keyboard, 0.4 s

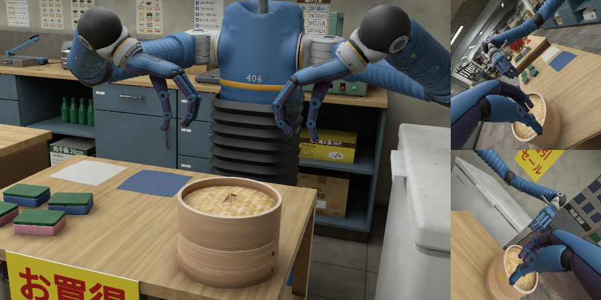R -97 223 910, 25 97 -5, 95 -26 -19, 34, tips 15 17 144, 23 66 142, 6 66 143, -11 67 138. L 159 220 860, -14 99 2, 97 14 -19, 34, tips 15 -17 145, 23 -66 142, 6 -66 142, -11 -67 138. Camera 1229, 1 30 96, 100 -3 0

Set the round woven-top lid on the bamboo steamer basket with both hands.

esc
